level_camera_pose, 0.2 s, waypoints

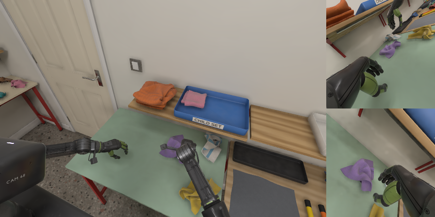R 114 762 485, 2 100 8, 28 -8 96, 40, tips 15 19 124, 21 74 125, 4 75 125, -13 75 122, -27 77 109. L -237 816 507, 33 94 4, -80 30 -51, 33, tips 15 -23 124, 21 -70 125, 4 -71 125, -13 -72 122, -28 -74 109. Base. Camera 923, 0 67 75, 100 0 0
R528690371502600508528492596040t500500500i500500500m500500500r500500500l500500500 L441704377533594504420530449033t500500500i500500500m500500500r500500500l500500500 B500500500

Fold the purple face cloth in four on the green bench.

R531697374499600500528500596041i500501500r500501500 L461704384528596501414525456033
